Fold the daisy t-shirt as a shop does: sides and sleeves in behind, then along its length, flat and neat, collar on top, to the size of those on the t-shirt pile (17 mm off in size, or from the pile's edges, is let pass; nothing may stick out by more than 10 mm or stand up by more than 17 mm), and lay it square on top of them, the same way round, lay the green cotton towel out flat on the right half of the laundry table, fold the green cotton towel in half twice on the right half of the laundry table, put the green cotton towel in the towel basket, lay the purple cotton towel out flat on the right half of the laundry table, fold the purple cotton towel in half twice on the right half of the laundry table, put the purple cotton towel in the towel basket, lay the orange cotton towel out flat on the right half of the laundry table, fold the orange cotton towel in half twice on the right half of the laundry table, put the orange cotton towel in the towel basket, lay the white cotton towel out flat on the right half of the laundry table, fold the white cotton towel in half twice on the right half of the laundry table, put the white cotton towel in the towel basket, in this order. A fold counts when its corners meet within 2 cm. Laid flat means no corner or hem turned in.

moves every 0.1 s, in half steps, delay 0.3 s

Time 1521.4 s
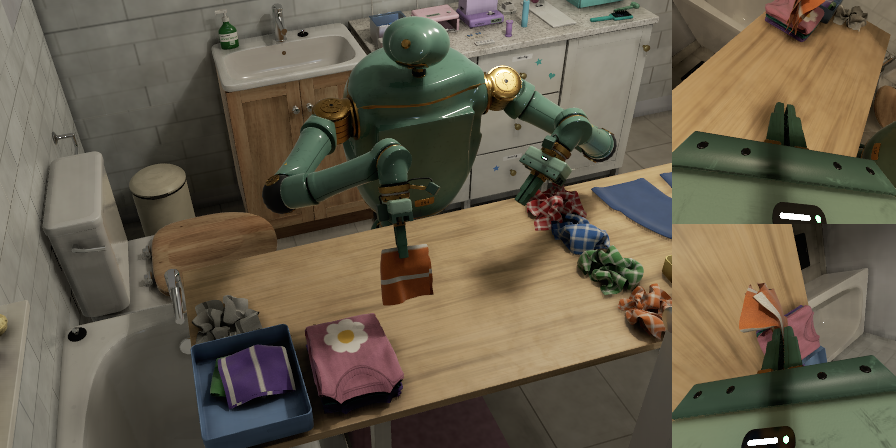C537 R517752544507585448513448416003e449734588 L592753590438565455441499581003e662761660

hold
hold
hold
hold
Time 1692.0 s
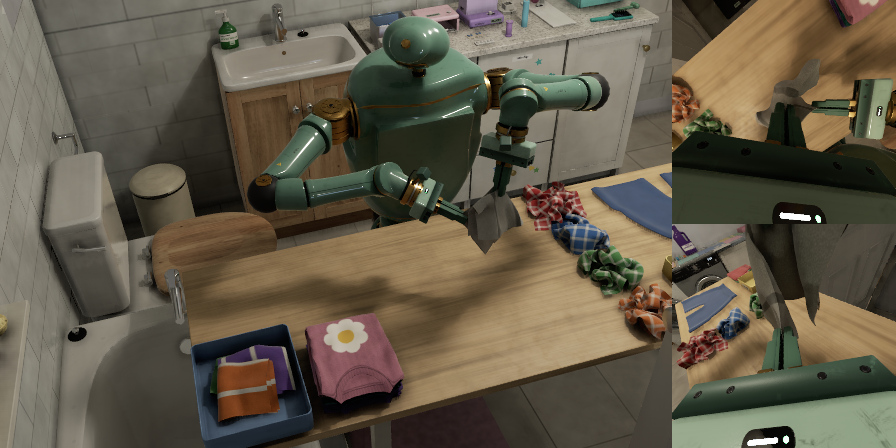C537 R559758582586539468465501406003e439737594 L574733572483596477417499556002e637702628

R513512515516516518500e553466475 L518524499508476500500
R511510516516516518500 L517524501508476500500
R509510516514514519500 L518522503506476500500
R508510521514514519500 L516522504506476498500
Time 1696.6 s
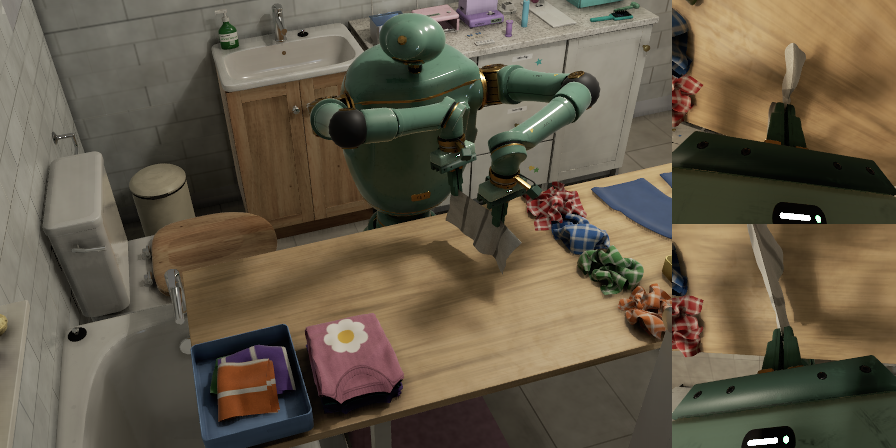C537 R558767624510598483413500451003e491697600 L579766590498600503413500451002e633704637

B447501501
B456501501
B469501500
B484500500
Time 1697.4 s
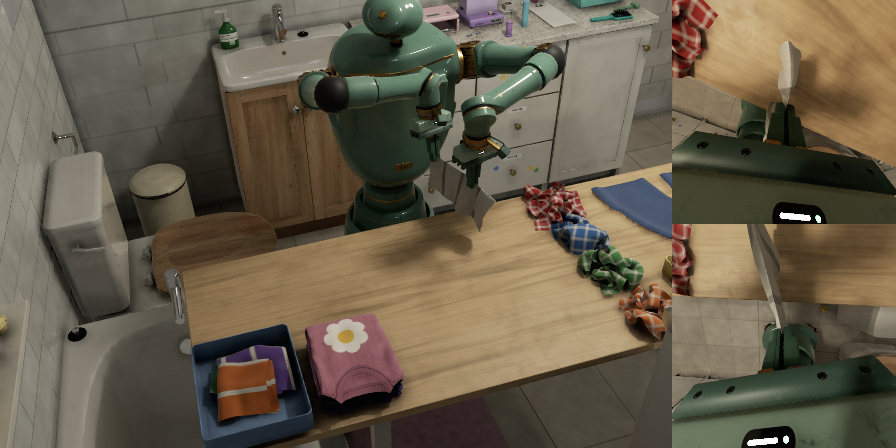C537 R550766663510598482413500450003e483697638 L570766629498600502413499450002e624704676

L499498502
R500500500 L500500500500500500500
hold
R500500500 L502500499498500499500
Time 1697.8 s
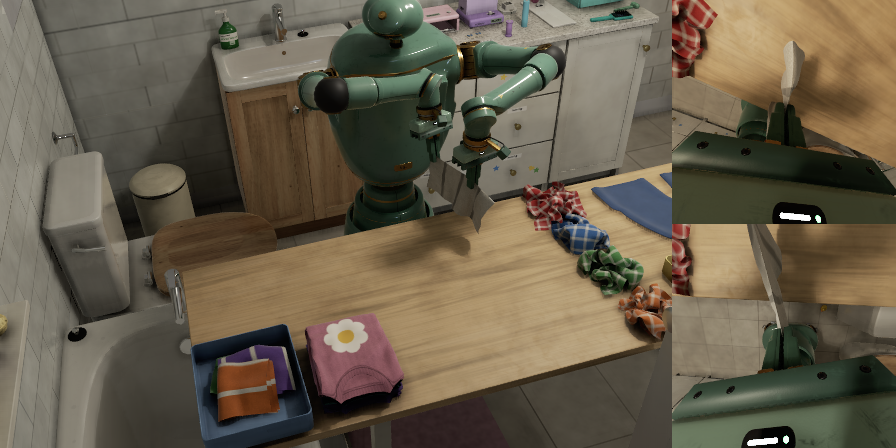C537 R550766663510598483413500450003e482697638 L570766629498600502413499450002e624704676

R504502501498502499500 L499502498495502497500
R508506498493506498500 L500504494493506496500
R509508495491508496500 L502508491488508495500
R511508495490508494500 L504512491486508494500
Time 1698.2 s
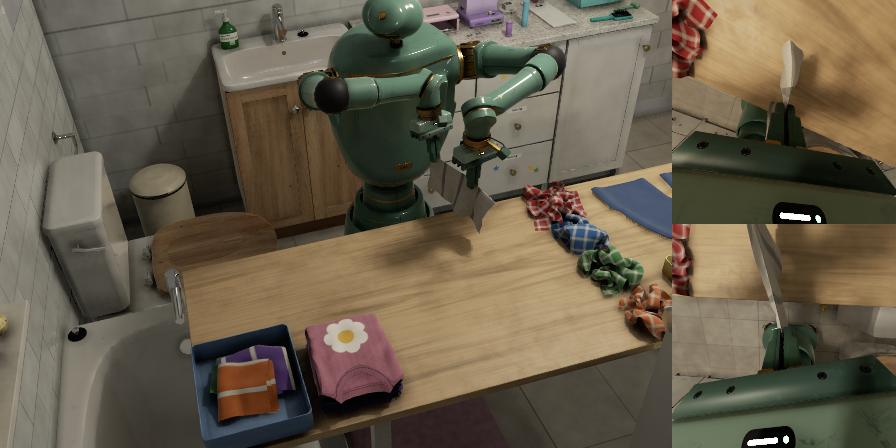C537 R550767662510598483413500450003e482697638 L570766628498600502413500450002e624704676

R513510496493508496500 L501512489486506494500
R513510496493508496500 L501510489486506494500
R511510495490508494500 L501510489486508494500
R511508495490508494500 L501510489486508494500
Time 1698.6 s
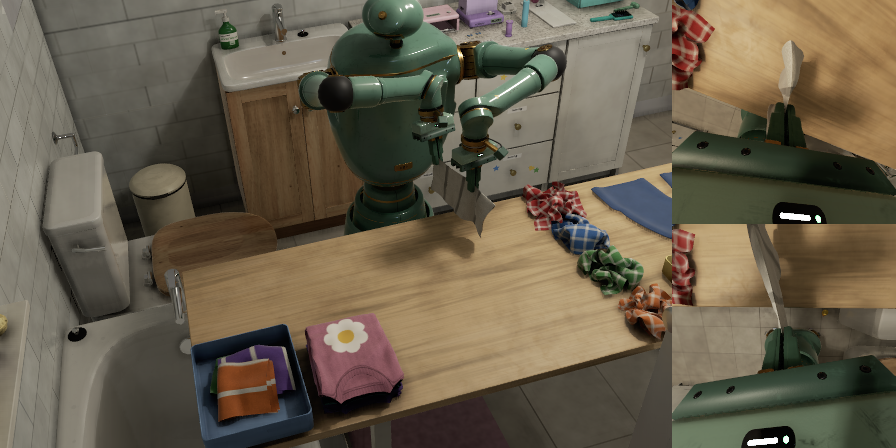C537 R552768661512597477411500454003e485697639 L570768626502600494411499455002e625705676

R512508497493508496500 L501510489486508494500
R512508497493508496500 L503510489486508494500
R512508497491508496500 L504510491488508493500
R512508499491508496500 L502508493488506495500
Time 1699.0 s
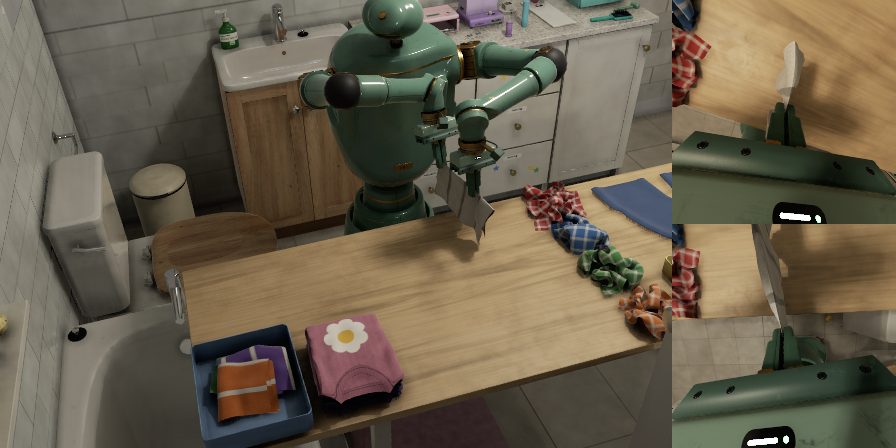C537 R554771660513594470408500460003e489696640 L571771624506599484409499460002e625706675

R510506499495506497500 L501506496491504496500
R506504500498504499500 L501504498493502498500
hold
hold
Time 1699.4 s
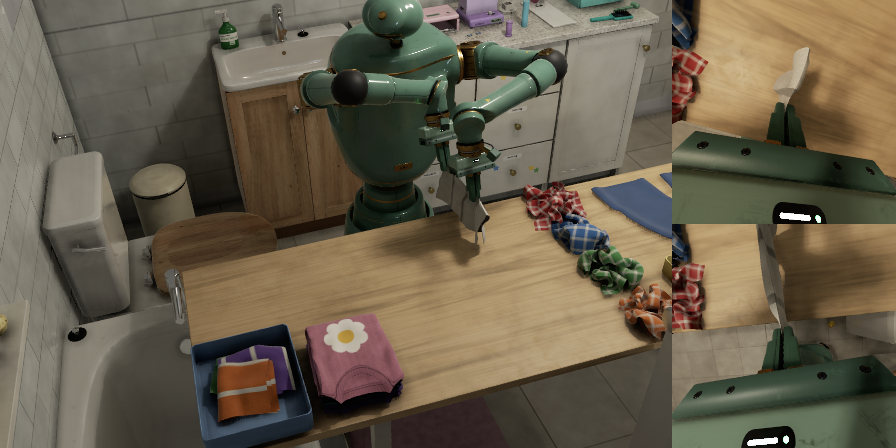C537 R557773659514592463406500465003e494695642 L571773622509596475406499465002e625707675

L500498500
hold
hold
hold
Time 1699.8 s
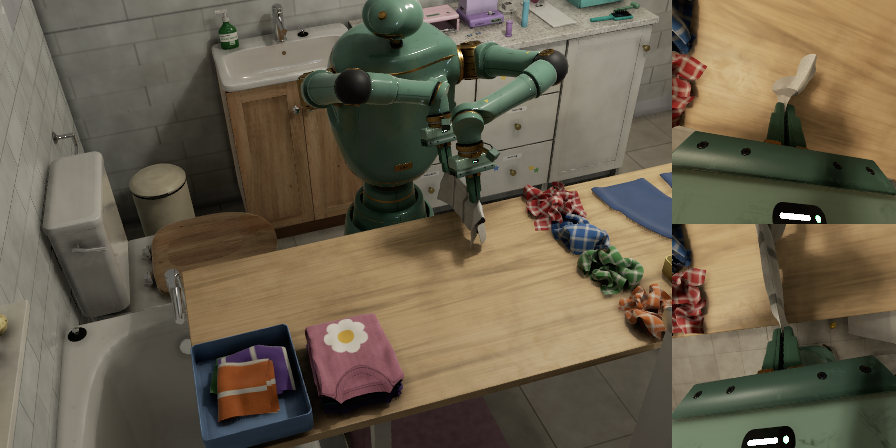C537 R558774659514591462406500467003e496695643 L571774622509596472406499466002e626707675

hold
hold
hold
hold
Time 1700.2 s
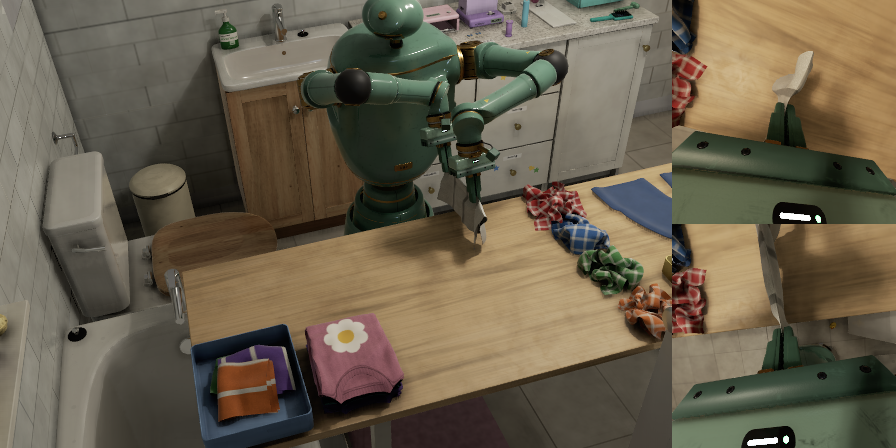C537 R558774659514591462406500467003e496695643 L571774622509596472406499466002e626707675

hold
R496504501 L498506499
R494512500501500498500 L496514499
R491518498505500496500 L491520496502500499500
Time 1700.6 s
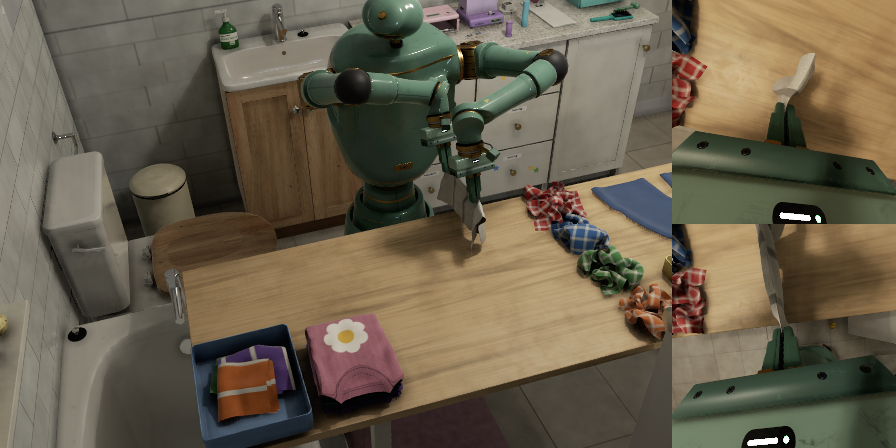C537 R558774659514591462406500467003e496695643 L571774622509596472406499466002e626707675

R487522497505500496500 L486522496
R482526497505500496500 L484524494
R482524497505500496500 L484524494501500502500
R483522499507500494500 L484524494502502499500
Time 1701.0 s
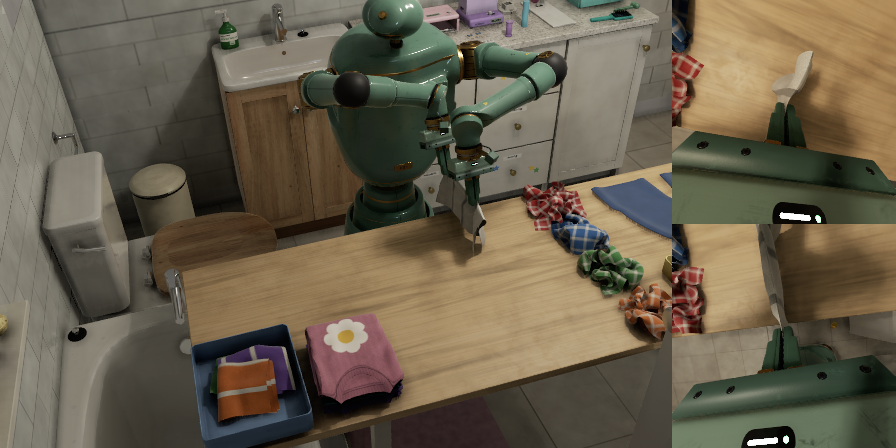C537 R557776658515592463406502467003e494697641 L570776621509596473406500466002e625709674

R485524498507500490500 L484524494
R484524496507500490500e462542475 L483520492501500498500
R482522495506500490500e461542478 L483518492
R481520493506500490500e458532483 L483518492501500498500
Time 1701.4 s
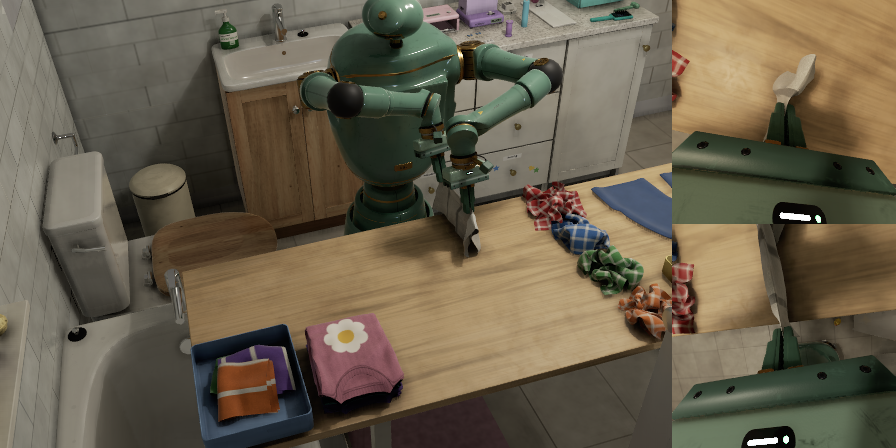C537 R554781657518593467406506467003e489702637 L567782620509596475406500466002e621712671

R479520493507500490500 L482518495501500498500
R478520494507500490500 L480520495
R478520496506500490500 L482522495502500499500
R480518495506498490500 L483520492502500499500
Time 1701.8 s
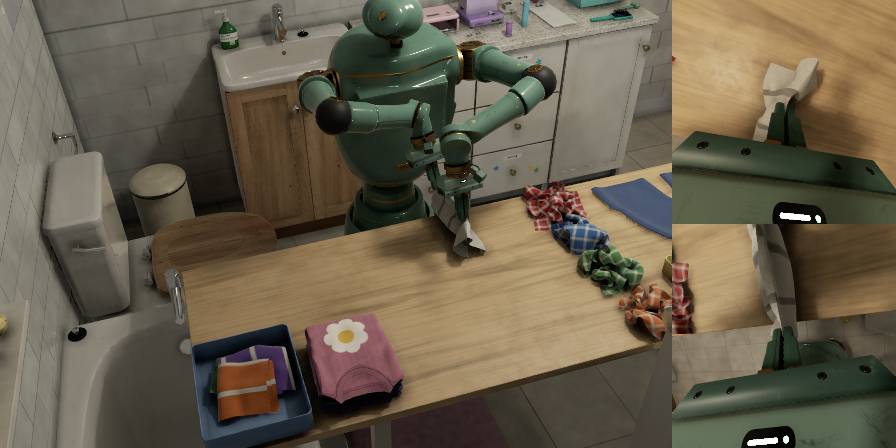C537 R550786656525592471407515467003e481710633 L563786618511597476406502466002e617715669

R481516497507498488500 L481518493501500498500
R481516497507500488500 L481516493
R480518495507500488500 L481516491501500498500
R478518494507498490500 L480514489
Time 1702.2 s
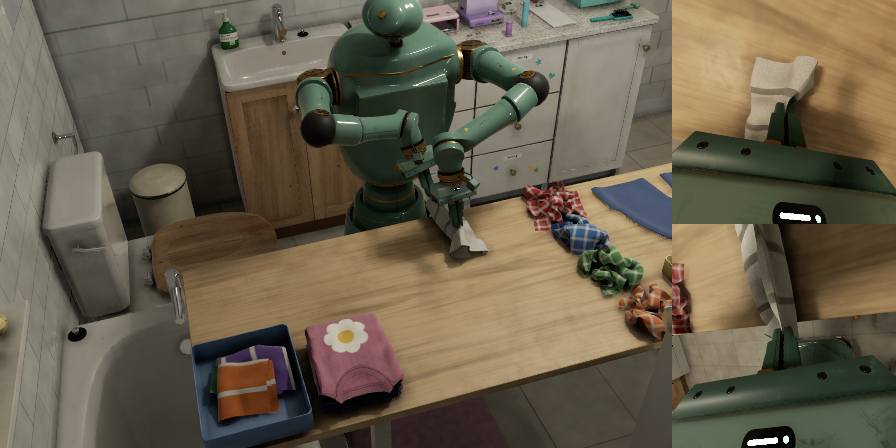C537 R546791654532591476408524468003e471717631 L559791617511597478406503466002e612718666

R475518492506498490500 L477514492
R476516494505500488500 L478514494499500498500
R478514496507500488500 L478514494501500498500
R478514494507498490500 L477516492
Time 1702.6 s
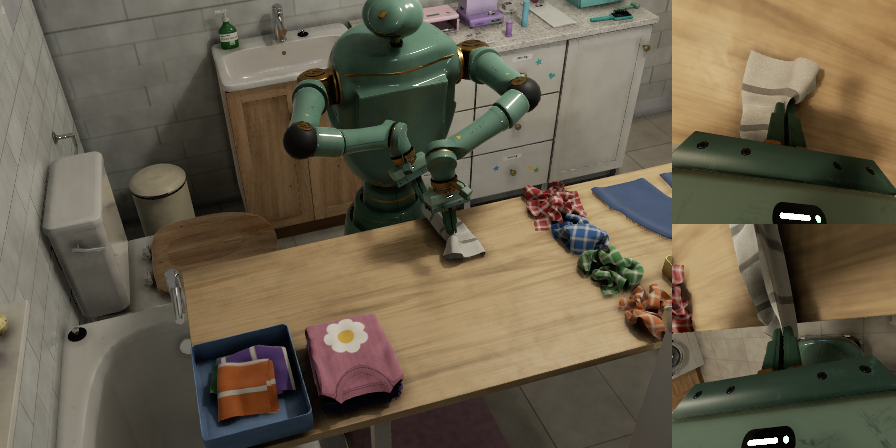C537 R542795653540589480411533469003e459725631 L555795615513597480406505466002e606720664

R475514492506498492500 L477516492
R476514494504500493500 L477514492500500500500
R478512496504500493500 L475510492502500499500
R478512496504498493500 L477510492
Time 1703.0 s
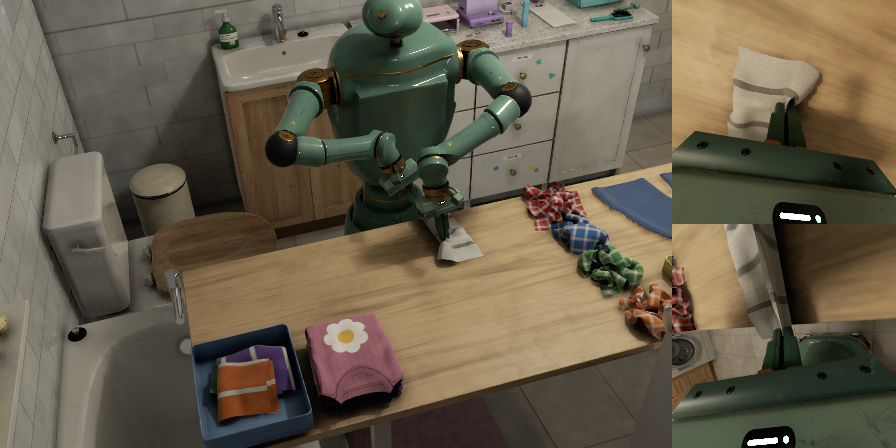C537 R537798651548587484414542470003e447731633 L550798614514597481406507466002e600723662

R478510494506498492500 L477512492
R477510492506498492500 L476512490500500500500
R477508492504500493500 L476510490
R479506493503500495500 L481508493500500500500
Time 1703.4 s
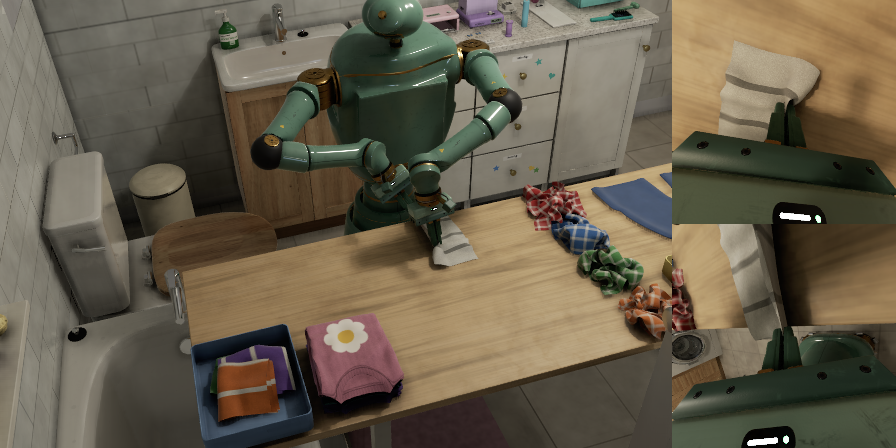C537 R532801650552584487417547471003e437735637 L545801612514597482406508466002e594726661

R487504497503500497500 L488506495
R494502500 L495504497500500500500
hold
hold
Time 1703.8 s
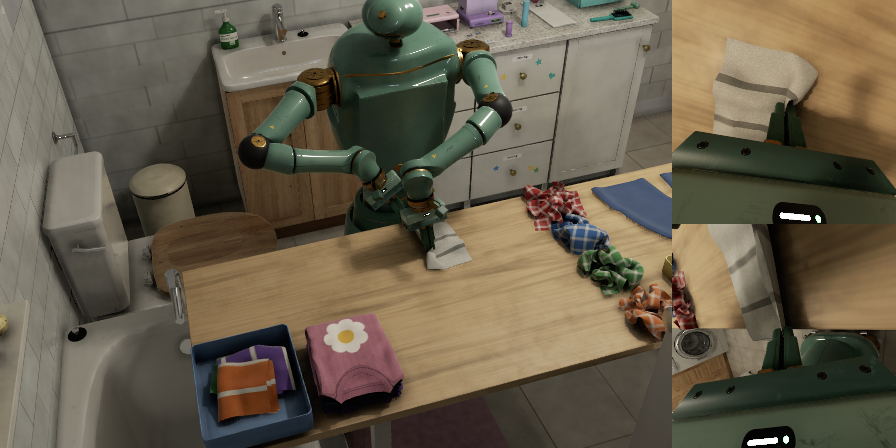C537 R527803648557582490420552472003e428736642 L540803610515597483406508466003e588729661

hold
L500498500
hold
hold
L500500500500500500522
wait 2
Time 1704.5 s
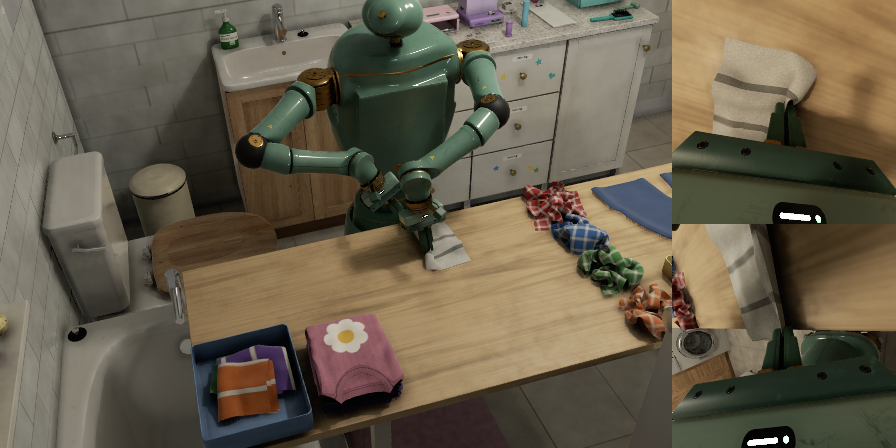C537 R526803648557581491420553472003e427736642 L539804610515598484406508466002e587730661

L501498502
L498498501
L491496498
L487490497
L489482497
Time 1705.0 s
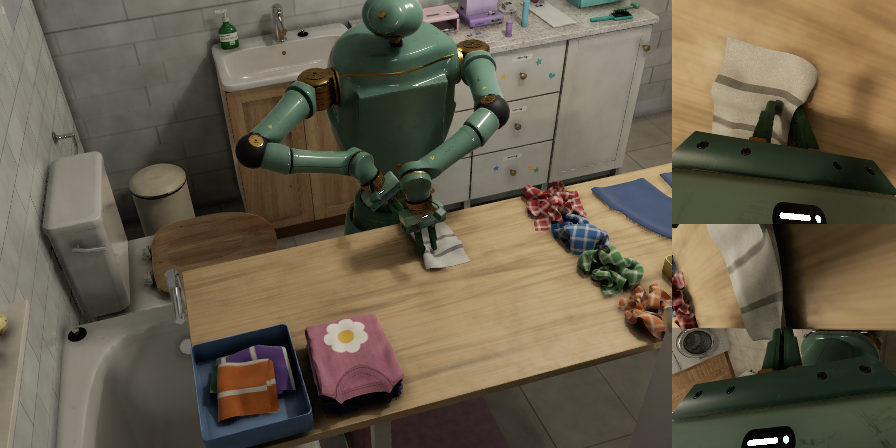C537 R526803648557582491420553472003e427736642 L539804610515598484406508466024e587730661

L493476498
L496472501
L498470501
L500470500
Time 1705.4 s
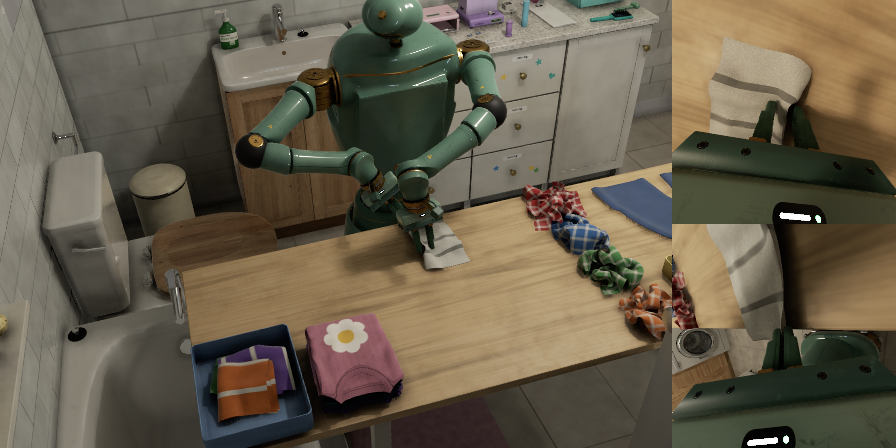C537 R526803648557582491420553472003e427736642 L537802609515598484406508466024e585729661

L501476502
L501482502
L501490502
hold
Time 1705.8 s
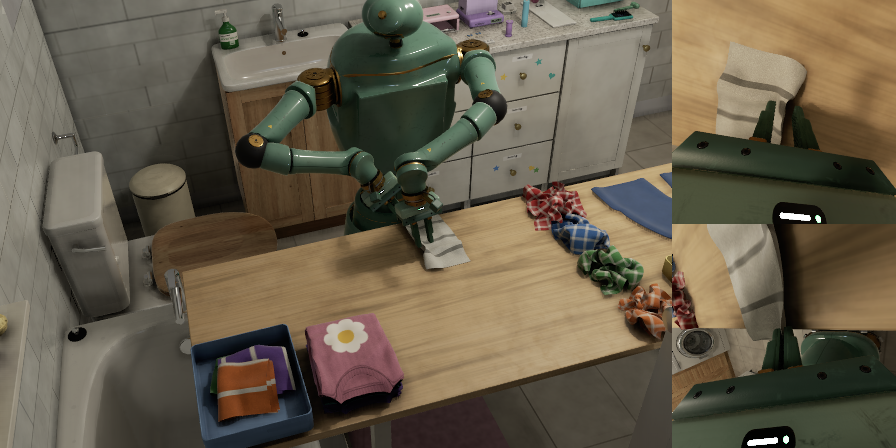C537 R526803648557582491420553472003e427736642 L537796609515598484406508466024e585726661

hold
hold
hold
hold
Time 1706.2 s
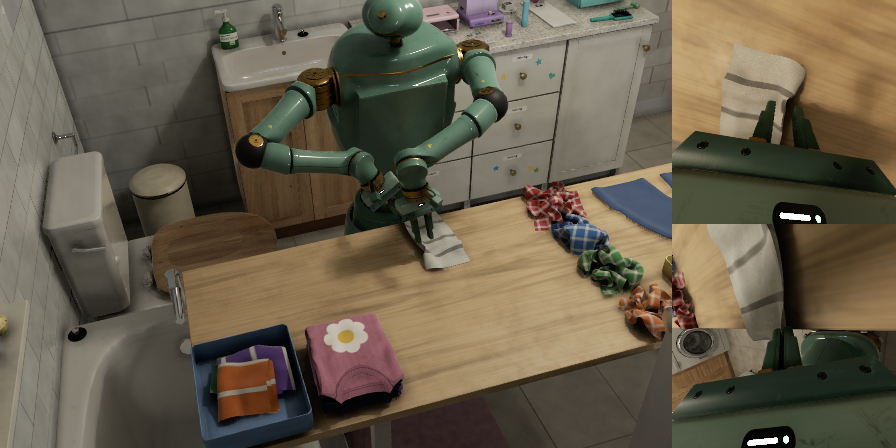C537 R526803648557582491420553472003e427736642 L537794609515598484406508466024e585724661

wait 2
L502494506501510502532
L505490509503518503500
L512486513505528505500
L513484517505534505500
L513484517506536507500
L511486518508536506500
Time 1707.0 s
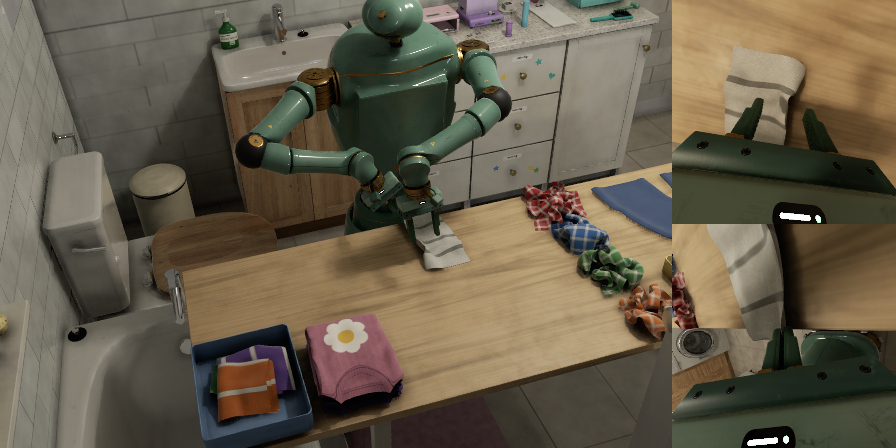C537 R526803648557582491420553472003e427736642 L538792610512598484403507475056e588724661

L511488518508538506500
L511488518508538506500
L513486517508536506500
L514488519508536506500
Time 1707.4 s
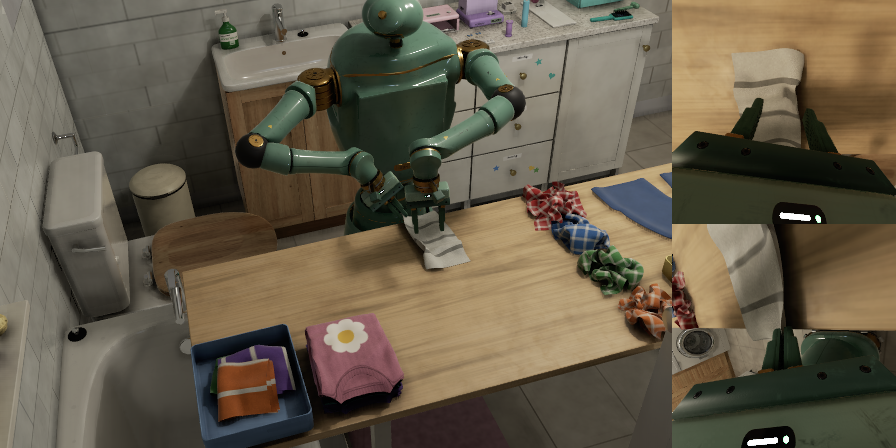C537 R526803648557582491420553472003e427736642 L540789614503599487400503502056e597724662

L512490521508536506500
L510492522508536506500
L512494521506538507500
L510494522506538507500
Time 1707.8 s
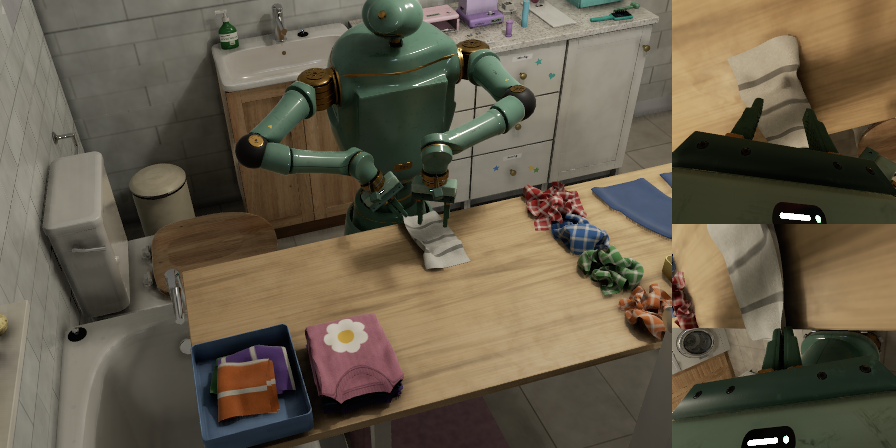C537 R526803648557582491420553472003e427736642 L543787618495600492405498530056e604726663

L512494521508536506500
L512496521508536506500
L512496520504536507500
L512496520498536507500
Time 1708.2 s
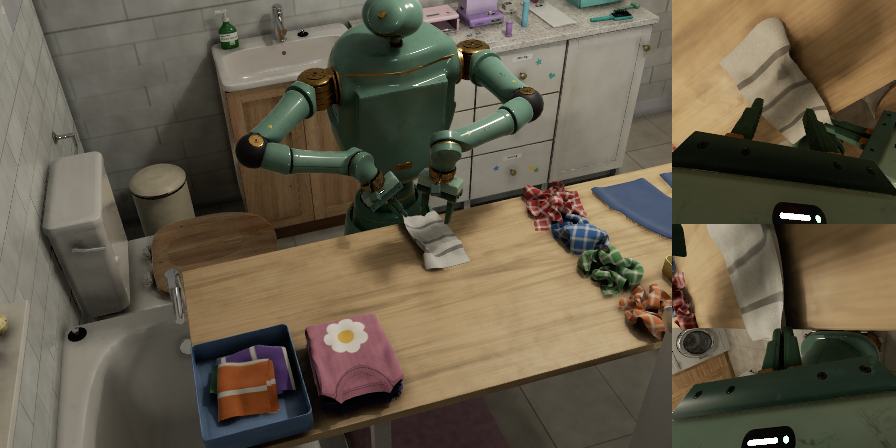C537 R526803648557582491420553472003e427736642 L546786622489599499417492555056e610728665

L510498522491534507500
L510500520486532508500
L508500521484534509500
L507500519484534509500
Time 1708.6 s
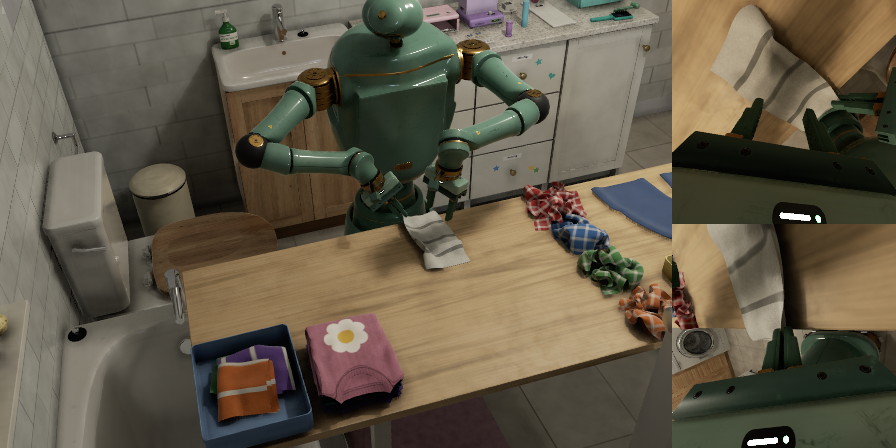C537 R526803648557582491420553472003e427736642 L548785626485599503435488575056e614731666

L508502521484534509500
L508502521484532509500
L508502521484532509500
L506502523484534509500
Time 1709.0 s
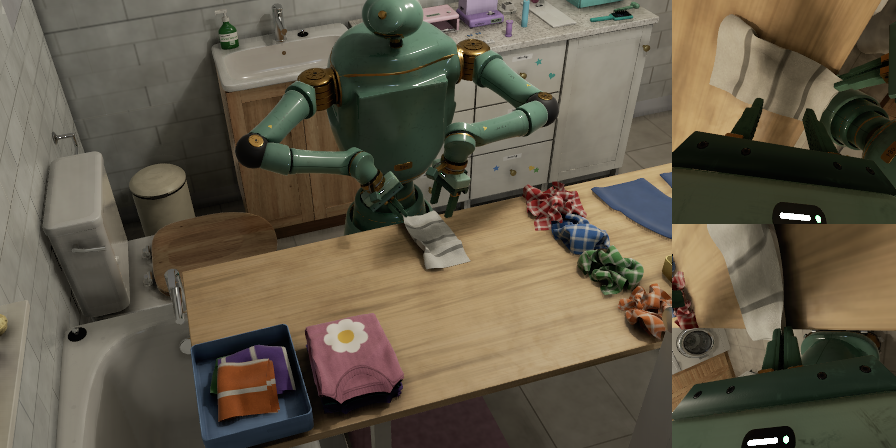C537 R526803648557582491420553472003e427736642 L550785630478598496456494590056e622736670

L508504523484534509500
L508504523484532509500
L508506523484532509500
L508506523484534509500
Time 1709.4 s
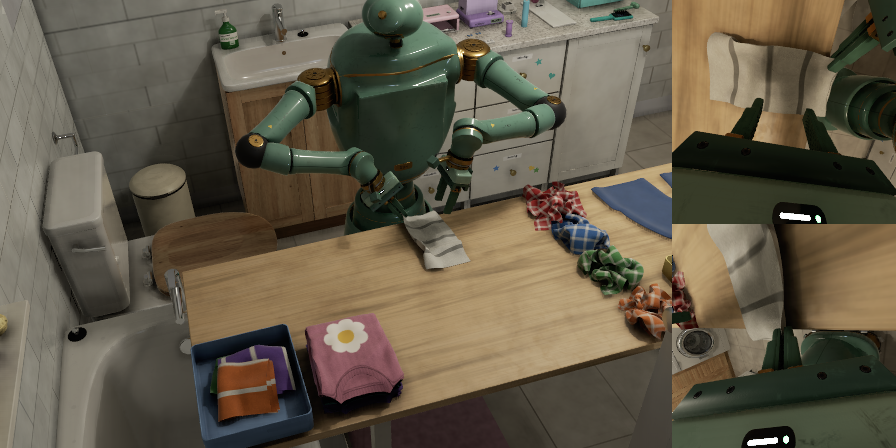C537 R526803648557582491420553472003e427736642 L552786635470595490480504598056e629742676

L508506523484534509500
L508506523484532509500
L506506521484532509500
L503504520484534509500
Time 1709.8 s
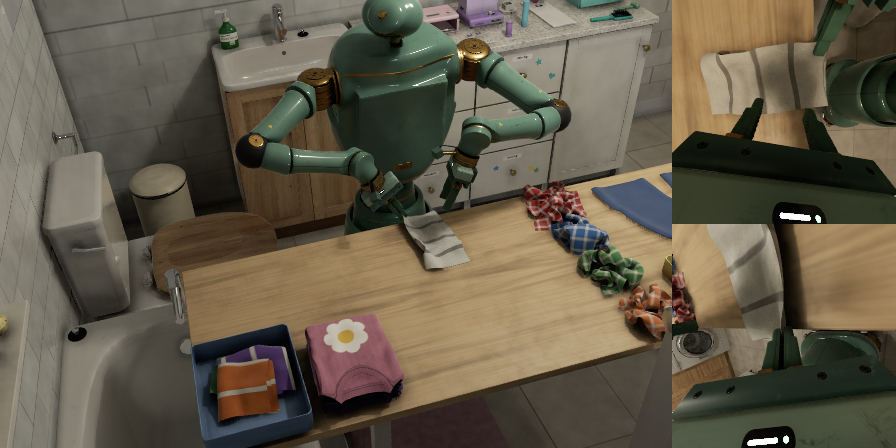C537 R526803648557582491420553472003e427736642 L554787639461591487504515599056e635748682

L503504520484534509500
L505502519482532509500
L505502519482532509500
L505504519484534509500
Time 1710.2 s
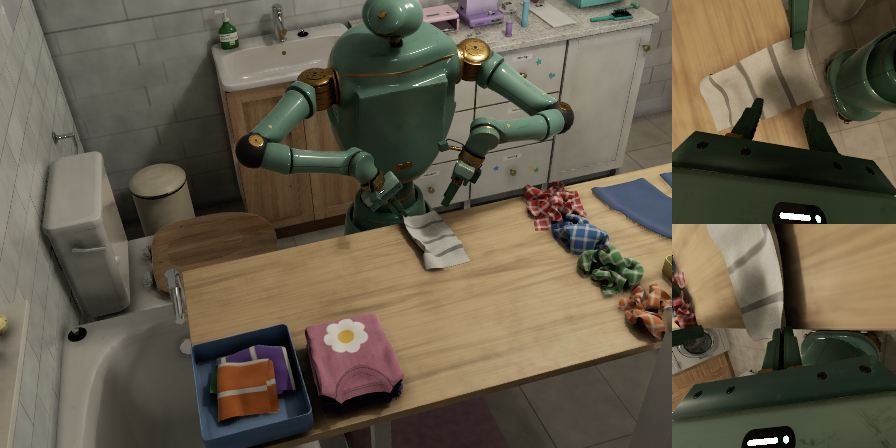C537 R526803648557582491420553472003e427736642 L555788644452587487526528592056e640754689

L505504517484534509500
L504504515482532509500
L503508520479528508500
L503512524477524506500
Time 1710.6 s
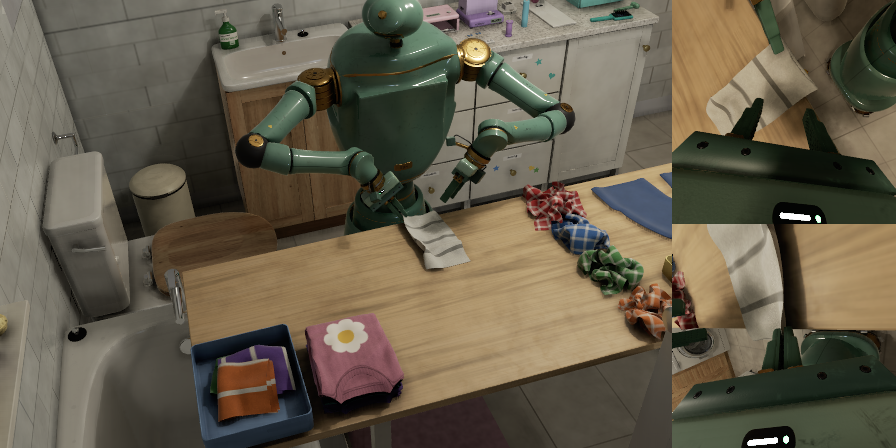C537 R526803648557582491420553472003e427736642 L556789648444582489546542579056e643759696

L502516531471518506500
L504522536466514505500
L502528537464512504500
L501532533464510504500
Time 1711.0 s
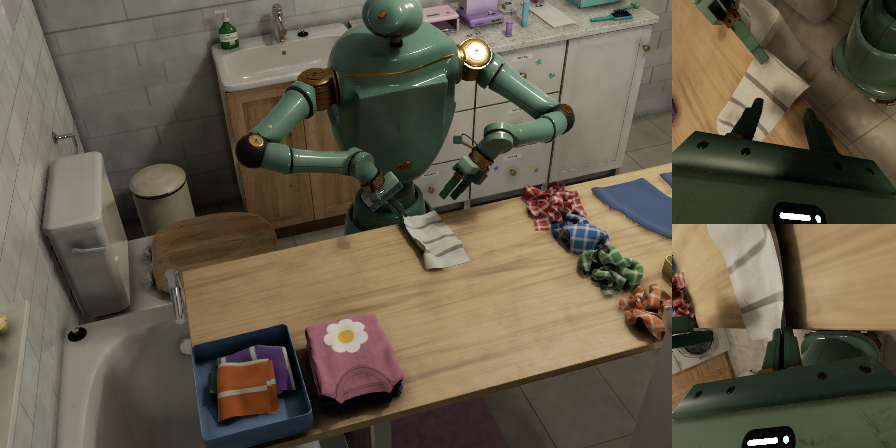C537 R526803648557582491420553472003e427736642 L557791652437577488557556560056e646763703

L499532527462510506500
L498530521464508506500
L497536513469504509500e496528568
L497542505475500513500
